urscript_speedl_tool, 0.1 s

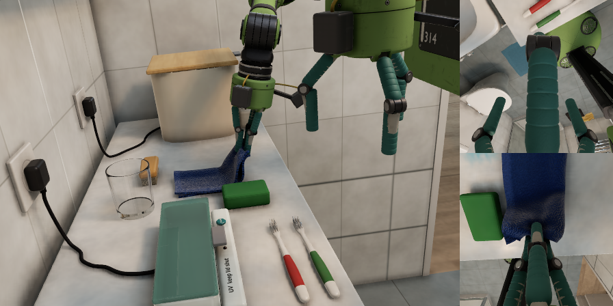R -1 319 792, -21 98 -2, -57 -11 82, 8. L 132 170 431, 0 100 0, -10 0 99, 102. Camera 1233, -4 38 92, 100 9 0

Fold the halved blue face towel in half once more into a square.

speedl(in_tool([0.076, 0.041, -0.015, 0.13, -0.16, 0.00]), a=5) # right
rq_move(245) # right
speedl(in_tool([0.000, 0.000, 0.000, 0.00, 0.00, 0.00]), a=5) # left
rq_move(0) # left
